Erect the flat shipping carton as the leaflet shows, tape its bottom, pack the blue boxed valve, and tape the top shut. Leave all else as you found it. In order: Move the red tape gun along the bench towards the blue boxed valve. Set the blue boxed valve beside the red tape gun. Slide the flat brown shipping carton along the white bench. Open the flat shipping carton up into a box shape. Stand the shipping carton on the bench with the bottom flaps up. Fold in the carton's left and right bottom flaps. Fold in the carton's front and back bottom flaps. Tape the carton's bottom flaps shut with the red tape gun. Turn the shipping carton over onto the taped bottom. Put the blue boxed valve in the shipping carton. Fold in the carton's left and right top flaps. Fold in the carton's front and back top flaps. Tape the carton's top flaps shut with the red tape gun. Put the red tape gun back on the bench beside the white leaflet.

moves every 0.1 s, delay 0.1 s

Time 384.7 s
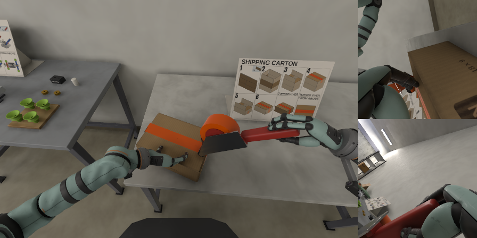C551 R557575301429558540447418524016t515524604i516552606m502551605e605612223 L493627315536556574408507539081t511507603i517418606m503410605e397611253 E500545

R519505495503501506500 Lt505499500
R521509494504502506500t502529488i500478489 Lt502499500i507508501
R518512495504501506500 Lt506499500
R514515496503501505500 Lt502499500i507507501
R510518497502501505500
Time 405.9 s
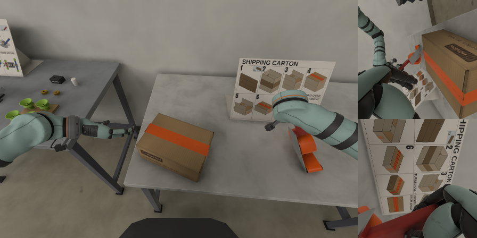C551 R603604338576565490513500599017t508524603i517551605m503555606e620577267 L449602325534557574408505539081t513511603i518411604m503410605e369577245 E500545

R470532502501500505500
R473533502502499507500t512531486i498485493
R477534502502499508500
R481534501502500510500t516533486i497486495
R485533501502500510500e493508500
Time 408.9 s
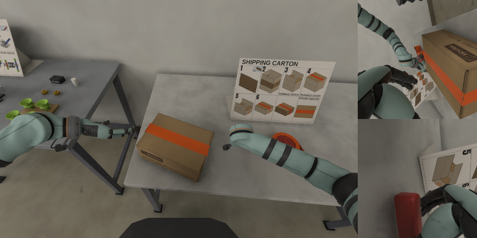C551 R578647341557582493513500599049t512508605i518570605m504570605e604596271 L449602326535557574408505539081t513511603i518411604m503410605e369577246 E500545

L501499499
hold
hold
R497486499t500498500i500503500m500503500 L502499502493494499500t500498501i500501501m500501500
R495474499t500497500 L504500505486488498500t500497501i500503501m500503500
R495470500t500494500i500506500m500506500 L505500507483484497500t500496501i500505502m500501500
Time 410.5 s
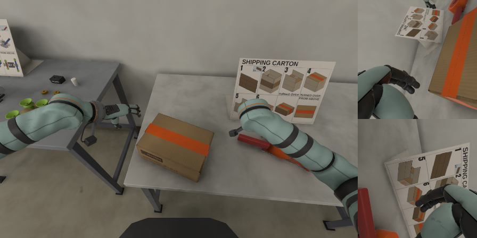C551 R574612335557582493512500599070t513498605i518581605m504581606e604595272 L454607336507596527422523442065t513499604i518422605m504422605e375572264 E500545

R500494497 L504501508488475490500t500496500i500503500m500505500
L504502508489474490500
L504502508490474490500t500497500i500503500m500505500
L504502508490474490500t500496500i500504500m500504500
L504502508491474490500
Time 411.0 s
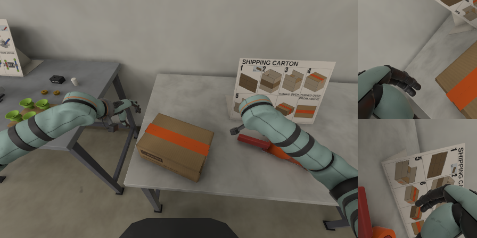C551 R574609334557582493513500599071t513498605i518581605m504581605e603596272 L456609341517598511464516408055t513494605i518426606m504427605e381579270 E500545

L504502507493474489500t500499500i500500499m500501500e515518507
L503502507494473489500t500492500i500505500m500504500
L503503507495473489500t500499500i500501500m500501500
L504503506496474489500t500496499i500504500m500502499
L503503505497476490500t500503500i500499500m500499500
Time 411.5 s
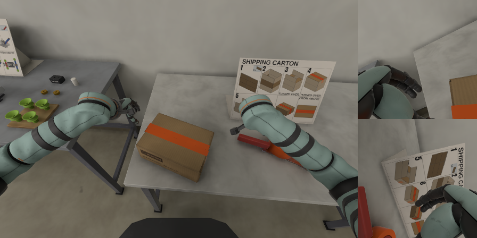C551 R574609334557582493513500599071t513498605i518581605m504581605e603596272 L459611345533594511517505402045t513489605i518430605m504431605e388587273 E500545

L502502504499481492500
L502500502500489496500t500503500i500499500
hold
hold
hold
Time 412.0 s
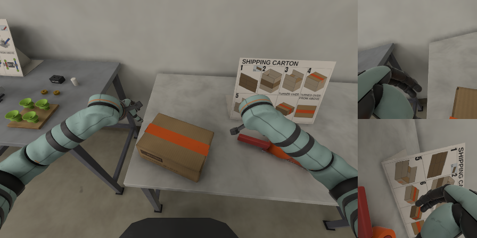C551 R574609334557582493513500599071t513498605i518581605m504581605e603596272 L460612347538591517540501408049t513491604i518430605m504430605e394593275 E500545

hold
hold
hold
R499498499
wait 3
B500500497
B501499490
B502497479
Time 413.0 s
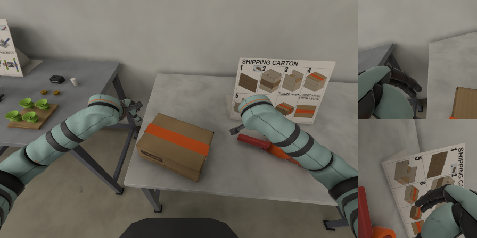C551 R573609334557582493513500599071t513498605i518581605m504581605e603596272 L460612347538591517539501408049t513491604i518430605m504430605e394593275 E500545

R501499499 B502495468
B503494458
B504492449
B504491441
B505491434
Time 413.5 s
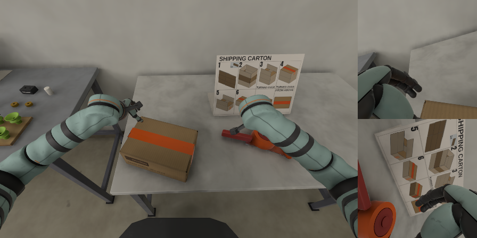C551 R574609334557582493513500599071t513498605i518581605m504581605e603596272 L460612347539591517539501408049t513491604i518430605m504430605e394593275 E500545

B505490429
B505489426
B505488424
B505488423
B505489425
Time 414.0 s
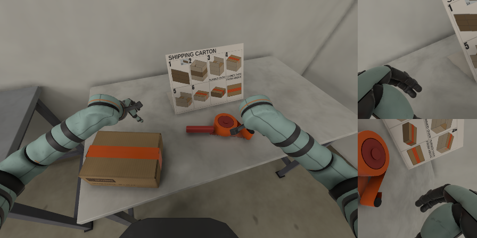C551 R574609333557582493513500599071t513498605i518581605m504581605e603596272 L460612347538591517539501408049t513491604i518430605m504430605e394593275 E500545

B505490429
B505491434
B505491440
B504492448
B503494457
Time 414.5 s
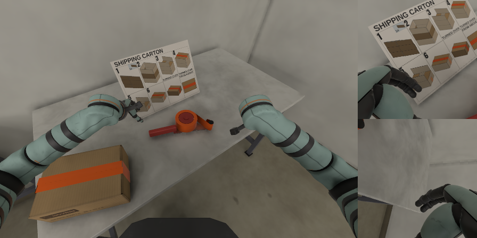C551 R573609334557582493513500599071t513498605i518581605m504581605e603596272 L460612347538591517539501408049t513491604i518430605m504430605e394593275 E500545

B502495467
B502497478
B501499489
hold
hold
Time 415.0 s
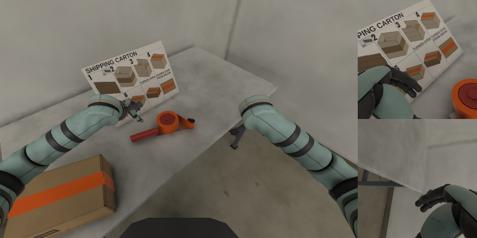C551 R573609334557582493513500599071t513498605i518581605m504581605e602596272 L459612347538591517539501408049t513491604i518430605m504430605e393593275 E500545

hold
hold
hold
L500519499500499500500
L499540500
